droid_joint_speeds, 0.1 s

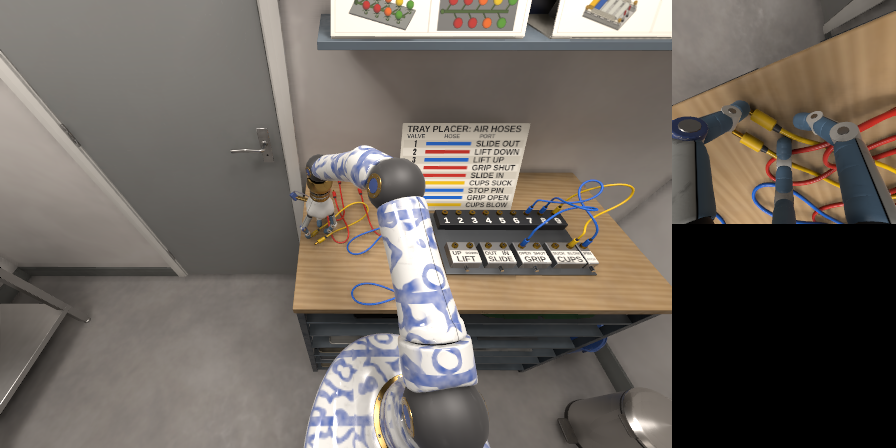R joints -7 58 23 71 -21 56 83, 599 205 17, -2 4 -100, 62 -78 -4, 44, tips 0 -49 147, 18 10 147, -18 10 147. Torso joints 593. Base. Head 0 50. Camera 17 151 733, 64 0 -77, 0 -100 0

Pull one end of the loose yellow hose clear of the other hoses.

[0.00, 0.00, 0.00, 0.00, 0.00, 0.00, 0.00, 0.69, 0.000, 0.000, 0.000, 0.000, 0.000, 0.000, 0.000, 0.000, 0.000, 0.000, 0.000, 0.000, 0.00, 0.00, 0.00]
